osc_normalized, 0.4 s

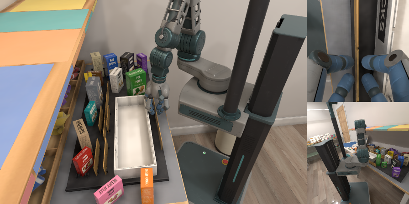R 250 213 55, 7 6 -100, 99 -11 6, 24, tips 0 -21 157, 22 0 157, 0 22 158, -21 0 157. Base. Camera -158 868 704, 42 -66 -62, -85 -53 -1

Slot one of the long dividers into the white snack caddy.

[0.000, 0.000, 0.000, 0.000, 0.000, 0.000, 0.83, 0.000, 0.032, 0.001, -0.035, 0.000, 0.001, 0.000, -0.033, 0.002, 0.029, 0.000, 0.000, 0.000, 0.000, 0.000]
